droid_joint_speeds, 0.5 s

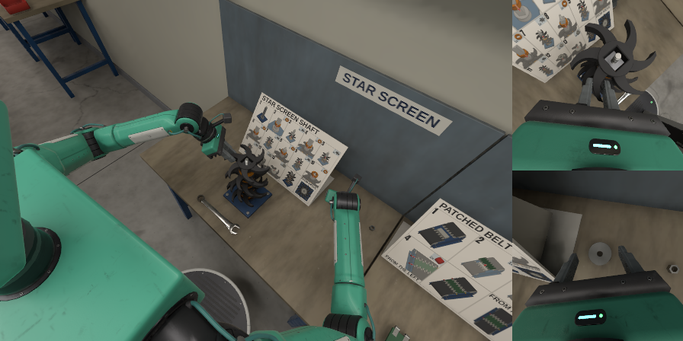R joints 31 31 -39 78 -148 54 16, 724 -276 63, 57 11 -82, 21 -98 1, 78. L joints 36 39 -45 118 -123 77 -2, 539 107 248, 28 -47 -83, -86 -51 0, 20. Torso joints 778. Base. Camera 147 -255 956, 46 30 -83, 57 -82 2

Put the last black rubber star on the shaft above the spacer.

[0.00, 0.00, 0.00, 0.00, 0.00, 0.00, 0.00, 0.29, -0.01, 0.01, 0.00, -0.01, 0.00, -0.02, -0.01, 1.00, 0.000, 0.000, 0.000, 0.000]
